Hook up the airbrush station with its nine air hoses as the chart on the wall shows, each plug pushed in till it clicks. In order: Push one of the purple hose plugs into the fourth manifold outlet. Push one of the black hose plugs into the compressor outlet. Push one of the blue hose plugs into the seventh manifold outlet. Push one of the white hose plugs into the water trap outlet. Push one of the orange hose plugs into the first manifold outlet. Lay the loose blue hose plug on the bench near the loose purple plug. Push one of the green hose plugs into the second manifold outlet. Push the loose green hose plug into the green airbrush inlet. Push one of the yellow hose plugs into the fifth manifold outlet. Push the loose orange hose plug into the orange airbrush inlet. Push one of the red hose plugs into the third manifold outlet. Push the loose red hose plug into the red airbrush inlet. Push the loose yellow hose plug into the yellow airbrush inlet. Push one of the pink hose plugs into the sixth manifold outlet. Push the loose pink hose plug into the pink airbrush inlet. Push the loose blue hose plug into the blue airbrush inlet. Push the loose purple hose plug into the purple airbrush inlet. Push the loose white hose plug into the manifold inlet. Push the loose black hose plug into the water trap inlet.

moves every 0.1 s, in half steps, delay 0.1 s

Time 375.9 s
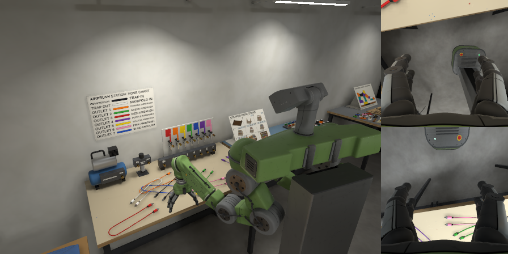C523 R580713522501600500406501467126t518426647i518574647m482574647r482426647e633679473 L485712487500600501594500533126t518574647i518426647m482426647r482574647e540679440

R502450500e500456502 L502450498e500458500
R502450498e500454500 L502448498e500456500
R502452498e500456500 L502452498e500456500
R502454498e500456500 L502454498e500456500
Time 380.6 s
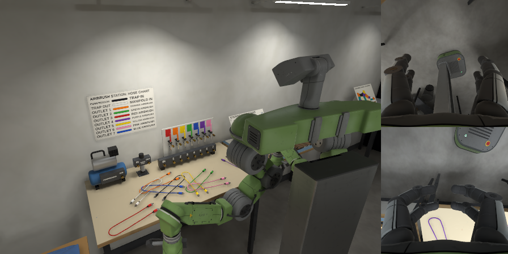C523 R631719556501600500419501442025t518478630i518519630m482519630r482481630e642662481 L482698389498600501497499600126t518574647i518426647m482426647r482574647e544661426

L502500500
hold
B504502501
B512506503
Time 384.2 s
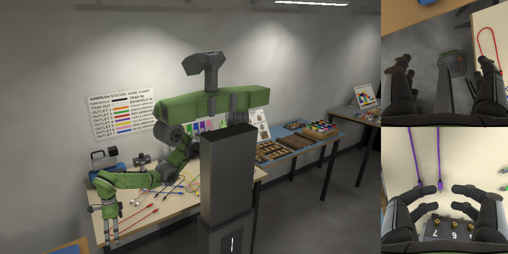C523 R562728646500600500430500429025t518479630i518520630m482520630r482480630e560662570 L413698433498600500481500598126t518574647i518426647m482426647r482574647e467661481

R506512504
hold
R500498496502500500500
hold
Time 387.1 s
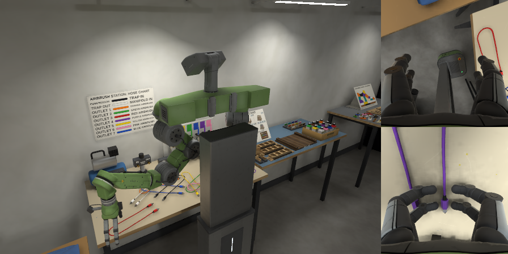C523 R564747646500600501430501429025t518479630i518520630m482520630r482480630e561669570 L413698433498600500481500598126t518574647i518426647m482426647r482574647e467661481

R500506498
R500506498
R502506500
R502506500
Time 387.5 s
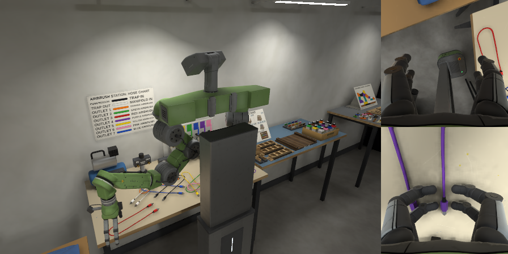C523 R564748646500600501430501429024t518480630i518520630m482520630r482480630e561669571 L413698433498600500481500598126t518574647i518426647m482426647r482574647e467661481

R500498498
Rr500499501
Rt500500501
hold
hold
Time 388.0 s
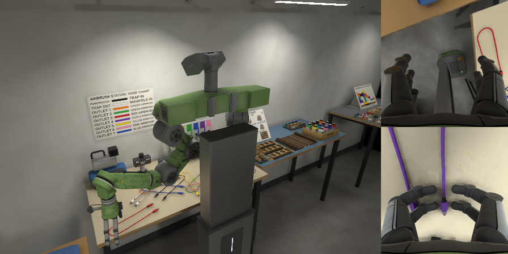C523 R564748646501600501430501429024t518480631i518520630m482520630r482480631e561669570 L413698433498600500481500598126t518574647i518426647m482426647r482574647e467661481

hold
R502500498t500502500i500498501m500498501r500502500
Rt500505500i500496501m500496501r500505500
R502502498i500495500m500495500
Rt500504500i500495500m500495500r500505500
Rt500503500i500495500m500495500r500505500
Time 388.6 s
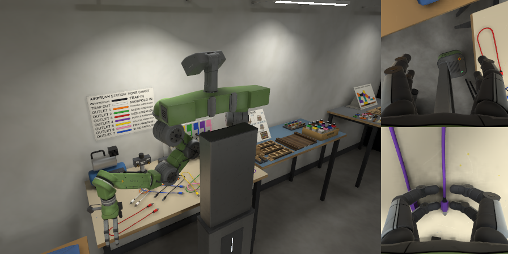C523 R564748646501600501430501429015t518485631i518516630m482516631r482484631e561669570 L413698433498600500481500598126t518574647i518426647m482426647r482574647e467661481

Ri500495500m500495500r500505500
Rt500503500i500495500m500499500r500501500
R500502498t500503500i500495500r500499500
Rt500504500i500495500m500501500
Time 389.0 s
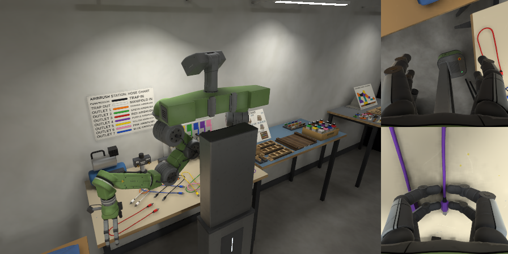C523 R564748646500600501430501429007t518487631i518511631m482514631r482486631e561669570 L413698433498600500481500598126t518574647i518426647m482426647r482574647e467661481

Rt500504500i500495500
Rt500504500i500495500
Rt500504500i500495500
Rt500504500i500494500
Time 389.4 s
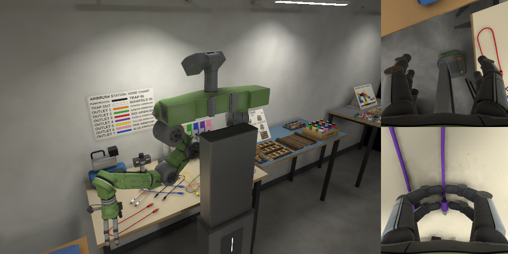C523 R564748645501600501430501429001t518491631i518508631m482515631r482485631e561669570 L413698433498600500481500598126t518574647i518426647m482426647r482574647e467661481

R500502498t500502498i500495497m500495498r500505498
R500500500t500509493i500484489m500484491r500516491
R502496500t500516487i500476480m500475483r500525483
R502488500t500518486i500474478m500475482r500525482
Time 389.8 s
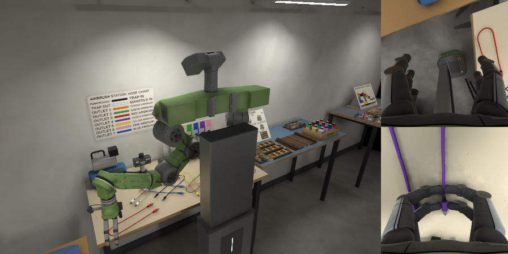C523 R564748646501600501430501429000t518491631i518506631m482512629r482488629e561669571 L413698433498600500481500598126t518574647i518426647m482426647r482574647e467661481

R502480498t500516488i500476481m500477485r500523485
R500472498t500516488i500475480m500477484r500524484
R500472498m500476483r500525483
R500476498t500517487i500474479
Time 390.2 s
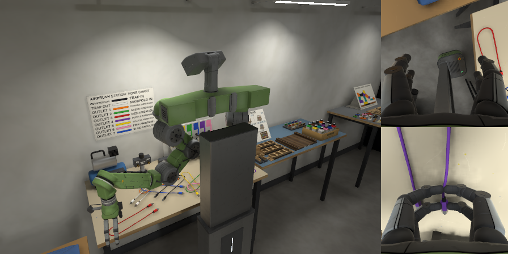C523 R564743646500600501430501429000t518492630i518506630m482511629r482487629e561668570 L413698433498600500481500598126t518574647i518426647m482426647r482574647e467661481

R500484500
Rm500475482
hold
Rr500526482
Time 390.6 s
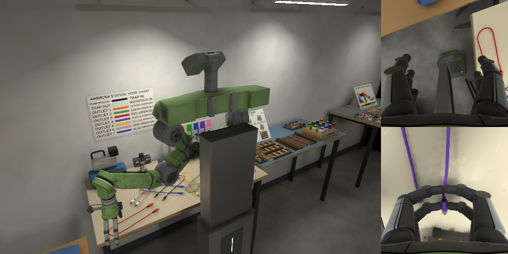C523 R564741646501600501430501429000t518493630i518506630m482511629r482487629e561667570 L413698433498600500481500598126t518574647i518426647m482426647r482574647e467661481

hold
hold
R502498496
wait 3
R494482496500502500500
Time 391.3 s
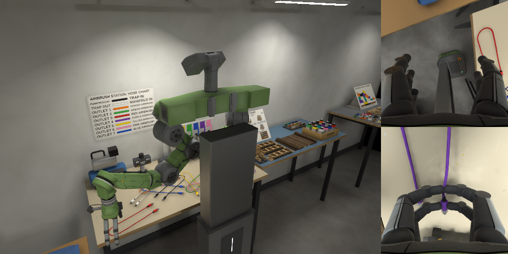C523 R564741645500600501430501429000t518493630i518506630m482511629r482487630e561667569 L413698433498600500481500598126t518574647i518426647m482426647r482574647e467661481

R486464490500504500500
R468448481502508500500
R449444471500514500500
R425456461498516498500
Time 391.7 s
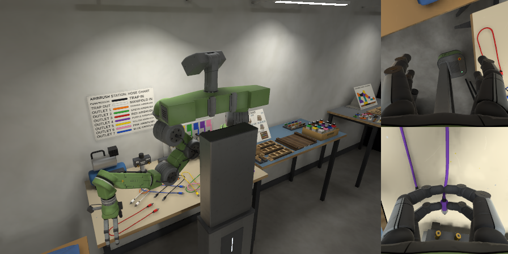C523 R561734644500600502428501431000t518493630i518506630m482511629r482487630e560666566 L413698434498600500481500598126t518574647i518426647m482426647r482574647e467661481

R405476454498516500500
R395492450500516500500
R393498448500516500500
R395504448498516502500
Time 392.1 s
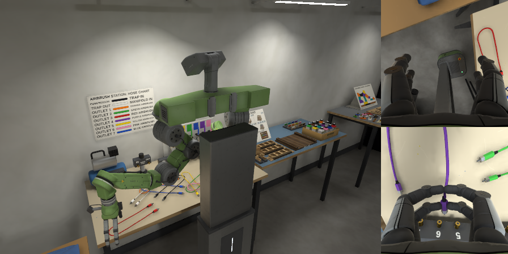C523 R542728635502600502420503440000t518493630i518506630m482511629r482487630e555667558 L413698433498600500481500598126t518574647i518426647m482426647r482574647e467661481

R401508454498514502500
R414518474500512502500e478504500
R432528495500508502500
R454530517
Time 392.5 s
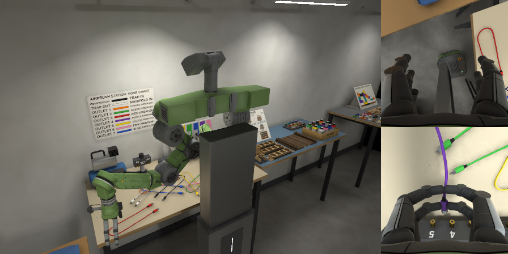C523 R520730626502600502414503449000t518493630i518506630m482511629r482487630e550669555 L413698433498600500481500598126t518574647i518426647m482426647r482574647e467661481

R469528531500502502500
R483518530
R492510518
hold
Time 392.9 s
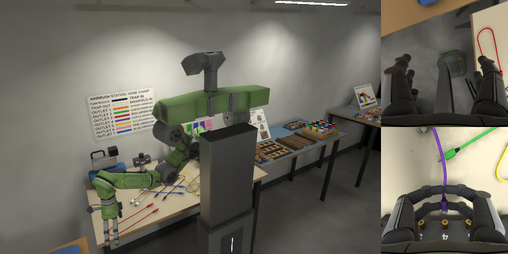C523 R513736631502600501413502451000t518493630i518506630m482511629r482487630e546669562 L412698433498600500481500598126t518574647i518426647m482426647r482574647e467661481

R502500500
hold
hold
hold
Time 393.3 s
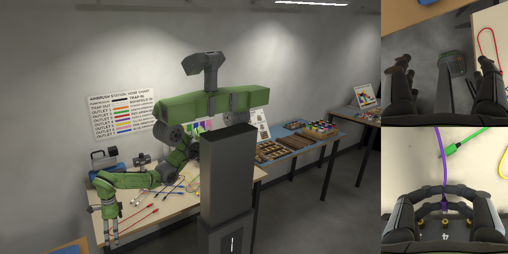C523 R512736632502600501413502451000t518493630i518506630m482511629r482487630e545669563 L413698433498600500481500598126t518574647i518426647m482426647r482574647e467661481

hold
hold
R502500500
hold
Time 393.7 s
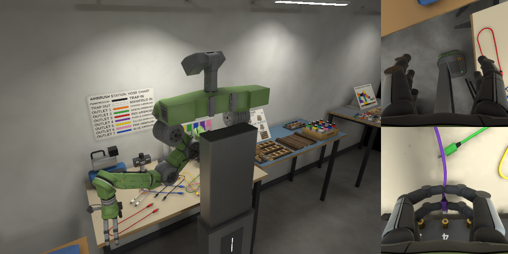C523 R512737632502600501413502451000t518493630i518506630m482511629r482487630e545669563 L412698433498600500481500598126t518574647i518426647m482426647r482574647e467661481

hold
hold
R490498518
R481498534
R483498532
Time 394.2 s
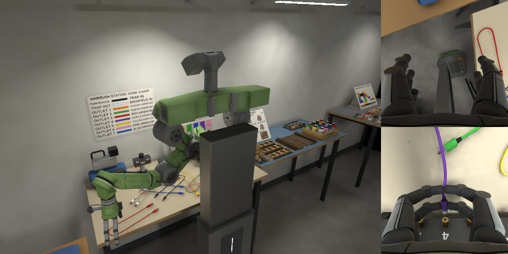C523 R511736635502600501413502451000t518493630i518506630m482511629r482487630e545669564 L413698433498600500481500598126t518574647i518426647m482426647r482574647e467661481

R490500518
R494500512500500500500
R494498512
R494498514
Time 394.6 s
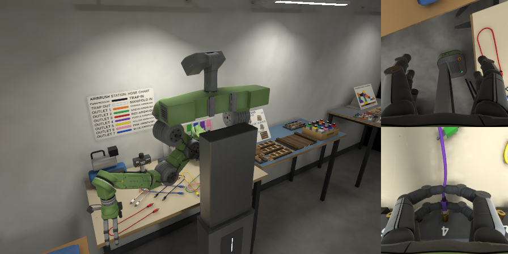C523 R508737638502600501413502451000t518493630i518506630m482511629r482487630e542667570 L413698433498600500481500598126t518574647i518426647m482426647r482574647e467661481

R492498518
R492498520
R492498518
hold
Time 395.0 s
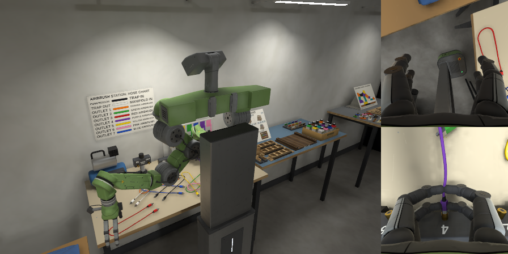C523 R508737640502600501413502451000t518493630i518506630m482511629r482487629e541667572 L413698433498600500481500598126t518574647i518426647m482426647r482574647e467661481

hold
hold
hold
R498496510
R500496504
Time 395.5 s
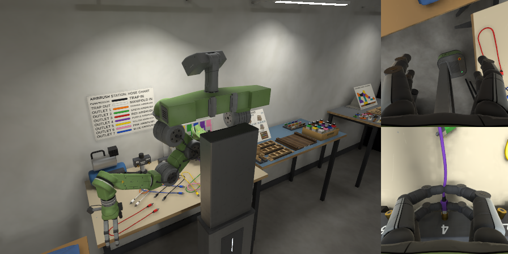C523 R508737640502600501413502451000t518493630i518506630m482511629r482487629e541667572 L413698433498600500481500598126t518574647i518426647m482426647r482574647e467661481

R502498500
R504498496
hold
R504498496
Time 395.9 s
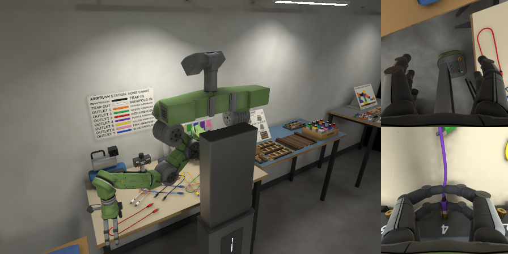C523 R508737639502600501413502451000t518493630i518506630m482511630r482487630e541667570 L412698434498600500481500598126t518574647i518426647m482426647r482574647e467661481

hold
hold
hold
hold
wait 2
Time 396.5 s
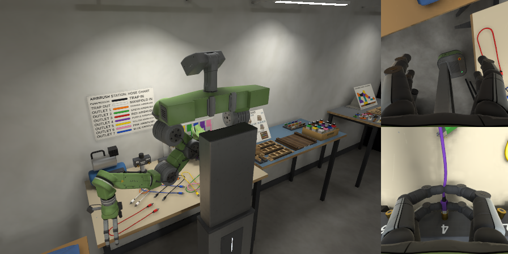C523 R508737639502600501413502451000t518493630i518506630m482511630r482487630e541667570 L412698433498600500481500598126t518574647i518426647m482426647r482574647e467661481

hold
hold
hold
hold
hold
R502498498
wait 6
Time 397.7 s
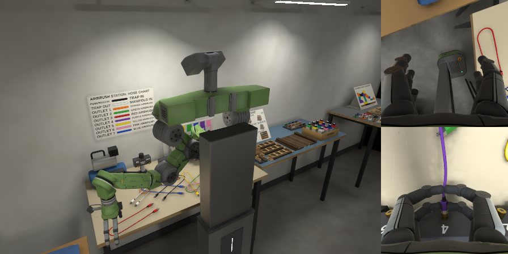C523 R508737639502600501413502451000t518493630i518506630m482511630r482487630e541667571 L412698433498600500481500598126t518574647i518426647m482426647r482574647e467661481

hold
L500500500t500499500i500501500m500501500r500499500
Rt500514489i500477482m500478484r500523484 L492504512500506500500t500494500i500506500m500506500r500494500
R504498496t500502495i500492492m500491493r500511493 L481510530500514500500t500488500i500512500m500512500r500488500
Rt500490500i500509499m500505500r500497500 L463518557500522500500t500489500i500512500m500512500r500488500
Rt500487501i500514500m500509501r500492501 L448524581500530500500t500491500i500511500m500511500r500489500
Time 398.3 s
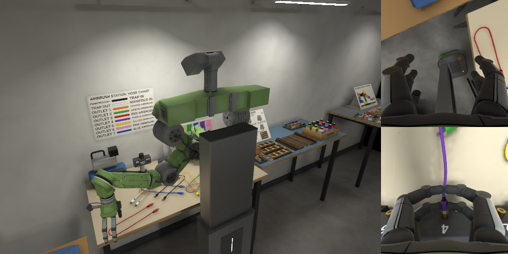C523 R508737639502600501413502451000t518492629i518506630m482512630r482487630e541667570 L409700438499600499487500599114t518565647i518435647m482435647r482565647e467662482

Rt500487502i500516501m500510501r500490501 L442522595502538500500t500494500i500511500m500511500r500489500
R500498500t500493501i500510501r500492501 L442520603502540502500t500495500i500511500m500511500r500489500
R500496500t500498500i500504501m500503501r500497501 L446518609502540502500t500495500i500511500m500511500r500489500
R502490498t500501500 L450514615502540502500t500493500i500511498m500511498r500489498
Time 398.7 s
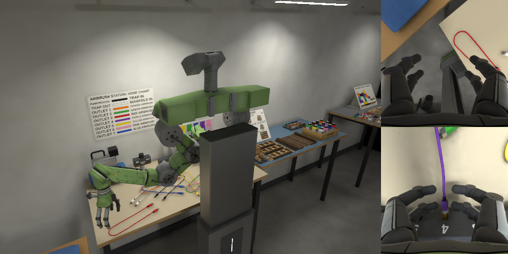C523 R508736639502600501413502451027t518478631i518521630m482521630r482479630e541667570 L397705460499600500515501599093t518557647i518448647m482448647r482552647e467664484

R508478490i500499500r500501500 L458510617502540502500t500492499i500511493m500511493r500489493
R514466480i500499500m500499500 L466510619502540502500t500492499i500512488m500512488r500488488
R525458464500504500500 L474508622502540500500t500491498i500513486m500513486r500488486e478510514
R537458453500510500500 L482508622502540500500t500491495i500511490m500511490r500489490
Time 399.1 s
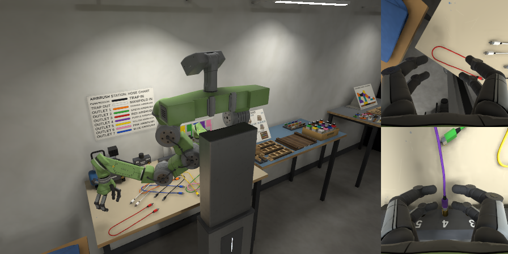C523 R510731637502600501413502451025t518480631i518521631m482521631r482479631e543667568 L388708485499600499544501590068t518547646i518463638m482463638r482537638e464664486

R559462451498520500500 L490506622504540502500t500491492i500511495m500511495r500489495
R583468458498528500500 L500506624504540502500t500491488i500510498m500510498r500490498
R603474472498534500500 L518506620502540500500t500489489i500506499m500506499r500494499
R614474486498536498500 L536506619502540500500t500490493i500505500m500505500r500495500
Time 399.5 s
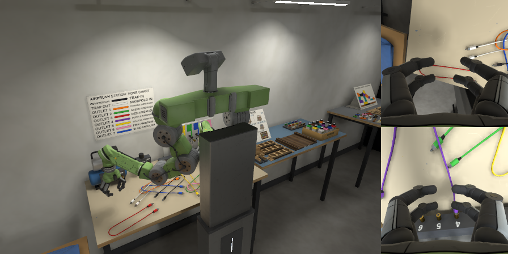C523 R524723627501600502406502466025t518480631i518521631m482521631r482479631e550667556 L387710512499600500568501573043t518535636i518476631m482476631r482524631e459665490

R622474494498538498500 L550506615504540500500t500492497r500497500e508508518
R626476494498538498500 L560506611504540500500t500492499i500502500m500502500e510510518
R626476494498538498500 L568506605502542500500t500497499e512510516
R624476494498538498500 L574506599502540500500t500496498i500506497m500506497r500495497
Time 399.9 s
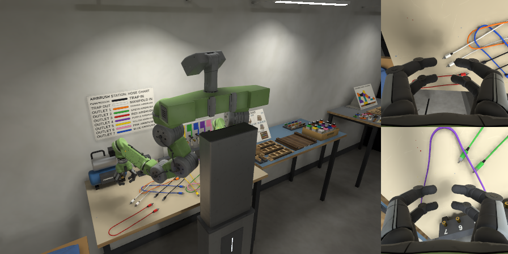C523 R550718625501600501400501493025t518480631i518521631m482520631r482479631e557666550 L398711537499600501587501549029t518524631i518479631m482479631r482521631e460666494

R624480492498538498500 L582510592502540498500t500499500i500501500m500501500r500499500
R624482490500538498500 L590508586502540498500t500498500i500503499m500503499r500497499
R624482482500536498500e520488502 L598508580502540498500t500498501i500497501m500497501r500502501
R624482476500536498500e522484502 L603510574502540498500r500502501e518510510
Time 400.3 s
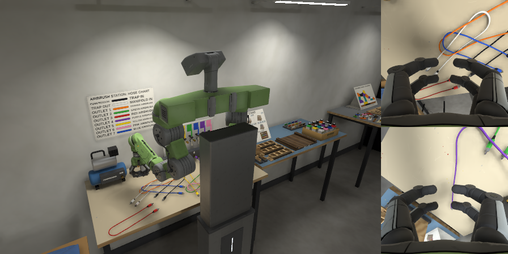C523 R576714623501600500402501521025t518480631i518521631m482520631r482479631e561665549 L416713556499600500598501521024t518522630i518482630m482482630r482518630e463667497

R621484466500538498500 L607512560502540498500e520514504
R613484454498538498500 L611514544502540498500
R603484436498538498500 L614514520502540498500
R596484420500538498500 L614514494502540498500
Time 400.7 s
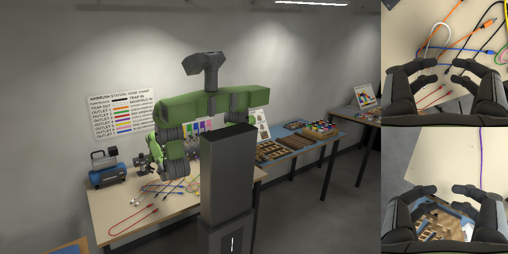C523 R603710613501600499413501550025t518480631i518521631m482520631r482479631e567662547 L443717568499600501599501488025t518520631i518480630m482480630r482520631e469669497

R582484408500538498500 L609514468502538498500
R572482399498538498500 L599514454500536498500
R566482393498538500500e495504474 L571512457500528496500
R562482393498536500500 L543508471500518496500
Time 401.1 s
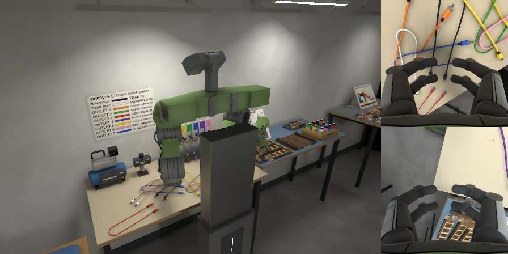C523 R617707596501600500428501570025t518480631i518521631m482520631r482479631e566661542 L462719562499600501594501465025t518520631i518479630m482479630r482520631e473670488

R556482393498536498500 L520504484500508498500
R554478393498538498500
R548478393496536500500
R544478399496534500500
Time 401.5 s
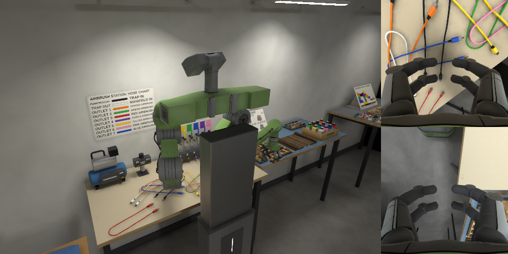C523 R629702573501600500450500586025t518480631i518521631m482520631r482479631e564661537 L466720559500600502591500459025t518520631i518479630m482479630r482520631e473671483

R534484421498526500500
R523490446498516500500
R513494474498508500500
hold
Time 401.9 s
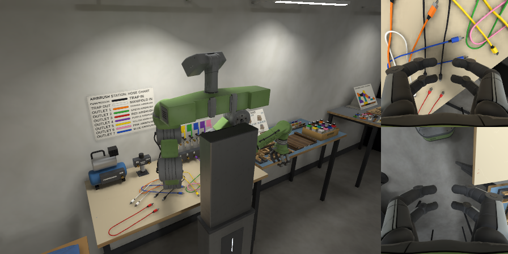C523 R635699558500600499464501593025t518480631i518521631m482520631r482479631e565658536 L466720559501600502591500460025t518520631i518479630m482479630r482520631e473671483

hold
hold
hold
hold
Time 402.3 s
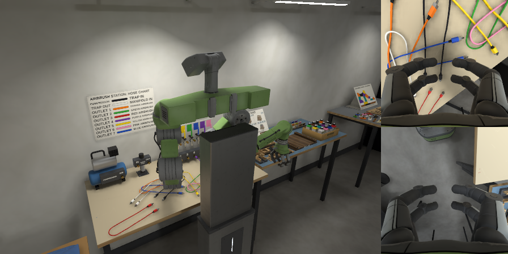C523 R636699558500600499465501594025t518480631i518521631m482520631r482479631e566658536 L466720559501600502591500460025t518520631i518479630m482479630r482520631e473671483

R498498496
hold
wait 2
B498504500
B493515500
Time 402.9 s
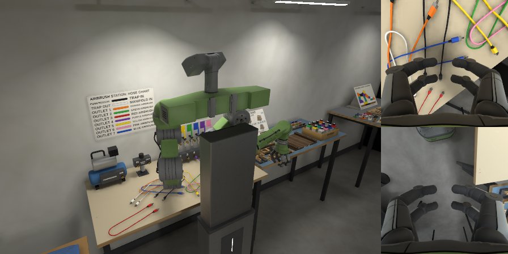C523 R635699558500600499465501594025t518480631i518521631m482520631r482479631e565658536 L466720559501600502591500460025t518520631i518479630m482479630r482520631e473671483

B486529500
B482537501
B482538501
B486529500
